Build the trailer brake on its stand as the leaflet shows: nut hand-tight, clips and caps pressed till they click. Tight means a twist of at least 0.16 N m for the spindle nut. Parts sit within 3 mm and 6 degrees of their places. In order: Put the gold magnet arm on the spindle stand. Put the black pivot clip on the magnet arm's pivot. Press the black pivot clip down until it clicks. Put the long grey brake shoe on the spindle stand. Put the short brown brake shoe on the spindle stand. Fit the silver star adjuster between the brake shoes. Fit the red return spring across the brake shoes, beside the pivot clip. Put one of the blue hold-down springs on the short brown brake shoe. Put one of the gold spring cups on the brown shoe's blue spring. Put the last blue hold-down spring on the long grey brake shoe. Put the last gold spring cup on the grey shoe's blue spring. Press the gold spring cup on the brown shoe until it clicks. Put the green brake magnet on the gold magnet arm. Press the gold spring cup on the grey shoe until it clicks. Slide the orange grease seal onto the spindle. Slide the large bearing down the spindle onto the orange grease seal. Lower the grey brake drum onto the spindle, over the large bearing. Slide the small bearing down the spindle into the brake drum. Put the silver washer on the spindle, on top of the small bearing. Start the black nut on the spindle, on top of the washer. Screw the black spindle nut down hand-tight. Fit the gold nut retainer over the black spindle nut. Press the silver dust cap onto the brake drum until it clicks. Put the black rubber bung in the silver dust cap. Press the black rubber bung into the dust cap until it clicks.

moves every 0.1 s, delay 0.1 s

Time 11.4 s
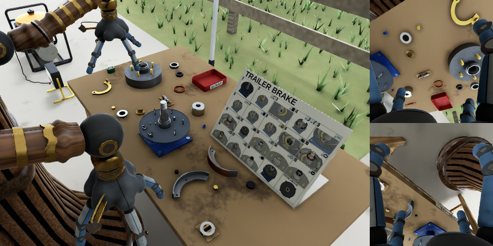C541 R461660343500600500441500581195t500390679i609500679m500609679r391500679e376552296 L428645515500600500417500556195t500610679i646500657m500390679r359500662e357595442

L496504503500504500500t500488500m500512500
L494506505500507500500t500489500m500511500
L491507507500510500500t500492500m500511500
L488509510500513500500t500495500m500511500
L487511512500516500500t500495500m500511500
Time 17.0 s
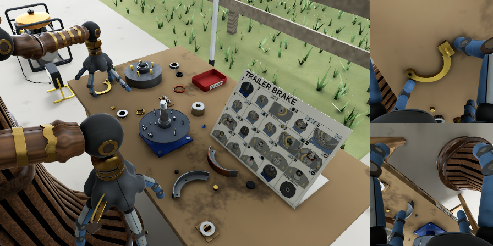C541 R461660343500600500441500581195t500390679i609500679m500609679r391500679e376552296 L398695539500600499533501594124t500572679i646500658m500428679r356500659e352597451

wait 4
Lt500495500m500505500r498500498
hold
Lt500495500m500505500
Lt500495500m500505500
Lt500495500m500505500
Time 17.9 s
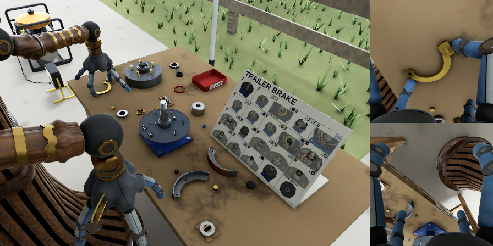C541 R461660343500600500441500581195t500390679i609500679m500609679r391500679e376552296 L398695539500600500533500594114t500567679i646500658m500432679r357500660e352597451

Lt500495500m500505500
Lt500501500m500505500
Lt500495499i499500501m500507499r498500498
Lt500484497i495500505m500522496r501500501
Lt500474493i493500506m500535490r505500504
Lt500473492i492500506m500538488r508500506
Lt500472492i491500507m500539488r509500507
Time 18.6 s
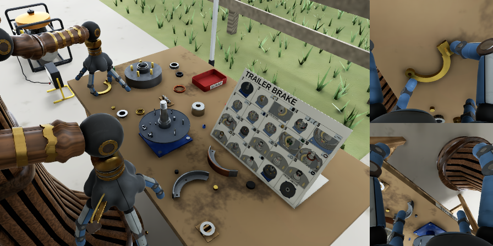C541 R461660343500600500441500581195t500390679i609500679m500609679r391500679e376552296 L398695539500600500533500594104t500562678i641500662m500438678r359500662e352597451

Lt500481495i495500504m501530491r508500506
Lt500480495i498500501m501531491r508500505
Lt500479494i499500500m501532490r504500502
L499504500t500478494i499500501m501533490r503500502
L499503500i494500503m501533489r506500503
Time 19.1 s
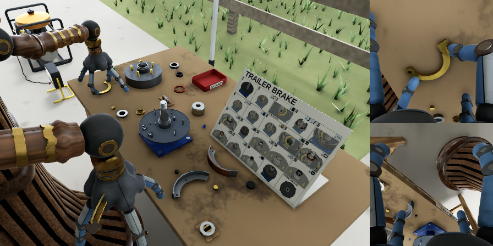C541 R461660343500600500441500581195t500390679i609500679m500609679r391500679e376552296 L399694540500600500533500594090t500554677i630500670m499445677r372500671e352597451

L499499500
L499495500
L499492501i494500503r505500502
L500490501i494500503m500533488r505500502
L500489500i494500503r506500502
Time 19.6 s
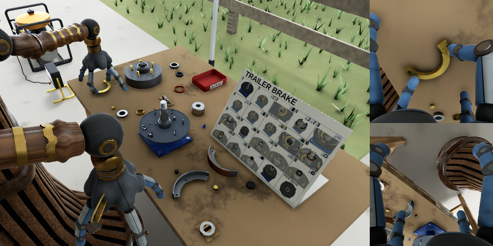C541 R461660343500600500441500581195t500390679i609500679m500609679r391500679e376552296 L398691540500600500533500594090t500554678i623500674m500445678r379500675e352597450

L500489500
L500492500i497500501r502500501
hold
hold
L500501501
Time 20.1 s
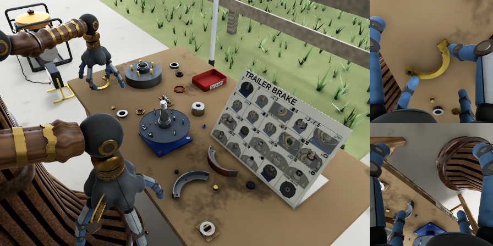C541 R461660343500600500441500581195t500390679i609500679m500609679r391500679e376552296 L398687539500600500533500594090t500554678i616500677m500445678r384500677e351597449

hold
hold
L500498500
L500496500
L500493499
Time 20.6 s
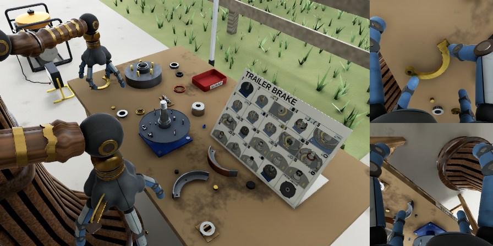C541 R461660343500600500441500581195t500390679i609500679m500609679r391500679e376552296 L398686540500600500533500594090t500554678i616500677m500445678r384500677e351597449

L500490498
L501487498
L501485498
L501486498
L501489498
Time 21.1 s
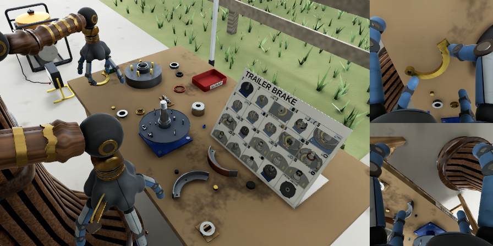C541 R461660343500600500441500581195t500390679i609500679m500609679r391500679e376552296 L399679539500600500533500594090t500554678i616500677m500445678r384500677e350597448

L500492499
L500495500
hold
hold
hold
hold
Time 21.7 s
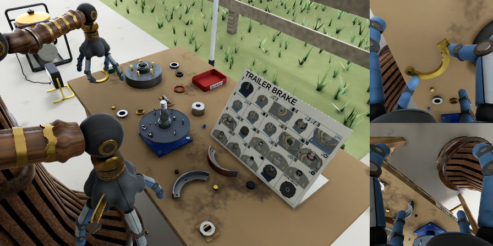C541 R461660343500600500441500581195t500390679i609500679m500609679r391500679e376552296 L399676538500600500533500594090t500554678i616500677m500445678r384500677e350596447

hold
Le493500504
Le489500506
Le490500505
Le491500505
Le491500505
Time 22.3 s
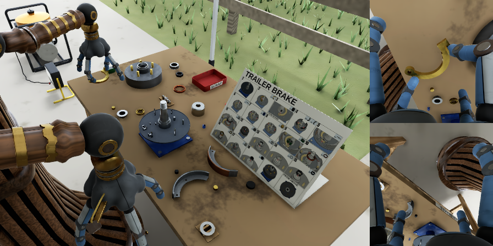C541 R461660343500600500441500581195t500390679i609500679m500609679r391500679e376552296 L399676538500600500533500594090t500554678i616500677m500445678r384500677e347596449

Le491500505
hold
Le492500505
Le489500507
Le490499506
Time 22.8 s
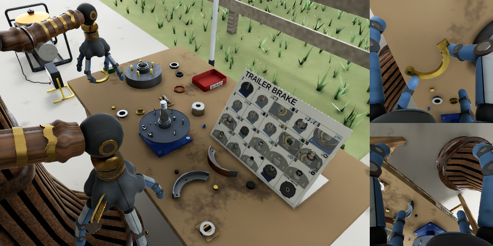C541 R461660343500600500441500581195t500390679i609500679m500609679r391500679e376552296 L399676538500600500533500595090t500554678i616500677m500445678r384500677e342596452

Le491499505
Le491499506
Le491500506
Le491499506
Le491499506
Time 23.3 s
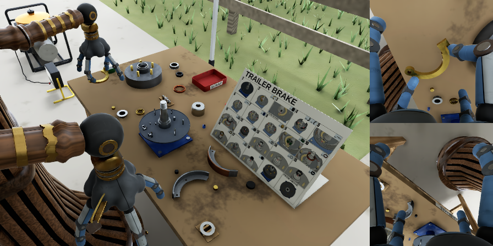C541 R461660343500600500441500581195t500390679i609500679m500609679r391500679e376552296 L399676538500600500533500595090t500554678i616500677m500445678r384500677e337596456

Le491499506
Le491499507
Le491498507
Le490498507
Le490498508
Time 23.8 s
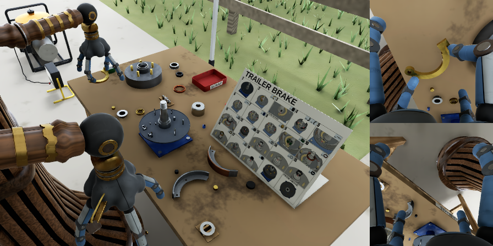C541 R461660343500600500441500581195t500390679i609500679m500609679r391500679e376552296 L399676538500600500533500595090t500554678i616500677m500445678r384500677e333595459

L501499499e491499507
L502497498500498499500
L504493496500494500500e496499502
L506489492500491500500
L509486490500489500500
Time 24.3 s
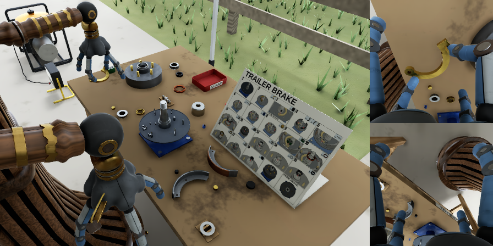C541 R461660343500600500441500581195t500390679i609500679m500609679r391500679e376552296 L401673537500600500527500596090t500554678i616500677m500445678r384500677e329595462

L510483488500487500500
L512480487500485500500
L512480486499485500500
L513481486499485500500
L513482487499485500500
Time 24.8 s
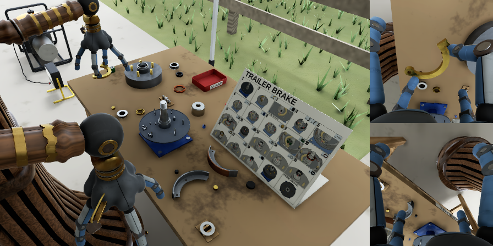C541 R461660343500600500441500581195t500390679i609500679m500609679r391500679e376552296 L406663530500600500500500600090t500554678i616500677m500445678r384500677e329595460

L514483487499485500500
L514486486499485500500
L515489486500485500500
L516491486500485500500
L516493485499485500500
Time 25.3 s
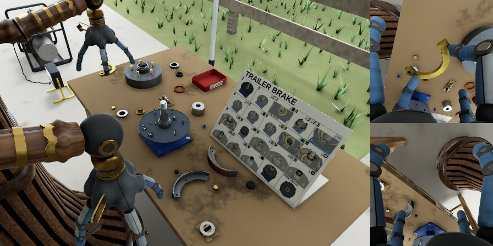C541 R461660343500600500441500581195t500390679i609500679m500609679r391500679e376552296 L414655522500600500471500596090t500554678i616500677m500445678r384500677e331595459

L516494485499485500500
L517494485500485500500
L517494485500485500500
L516494485500485500500
L516494486499485500500
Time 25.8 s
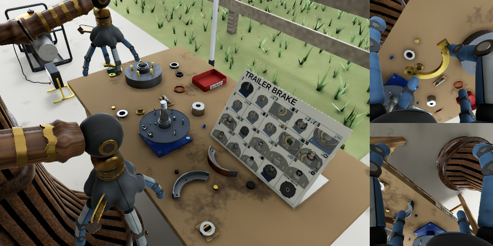C541 R461660343500600500441500581195t500390679i609500679m500609679r391500679e376552296 L423651513500600500444500583090t500554678i616500677m500445678r384500677e336596459

L516494486499485499500
L516494485500485500500
L516495485500485500500
L517495485499485500500
L517494486499485500500
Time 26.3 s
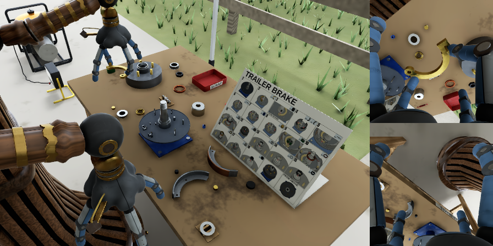C541 R461660343500600500441500581195t500390679i609500679m500609679r391500679e376552296 L432647505500600500422500562090t500554678i616500677m500445678r384500677e340597459

L516493486500485500500
L516494485500485499500
L517494485500485499500
L517496484500485500500
L517497483500485500500
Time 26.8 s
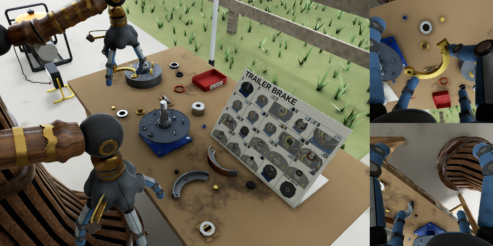C541 R461660343500600500441500581195t500390679i609500679m500609679r391500679e376552296 L441644496500600501407500537090t500554678i616500677m500445678r384500677e346598461

L517498483500485500500
L516500482500485500500
L516500482501485500500
L516500481501486500500
L516501481500486500500
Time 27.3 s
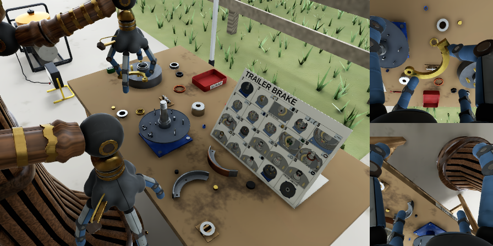C541 R461660343500600500441500581195t500390679i609500679m500609679r391500679e376552296 L450643486499600502400499508090t500554678i616500677m500445678r384500677e352598463

L516501482500485500500
L516501481501485500500
L517500481501485500500
L516500481501485500500
L516500481501485499500
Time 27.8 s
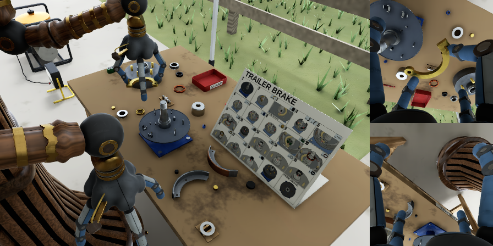C541 R461660343500600500441500581195t500390679i609500679m500609679r391500679e376552296 L459643475498600504402498478090t500554678i616500677m500445678r384500677e360598465

L516501481500485499500
L517500482500485500500
L517500481501485500500
L517500482501485500500
L516501482500486500500
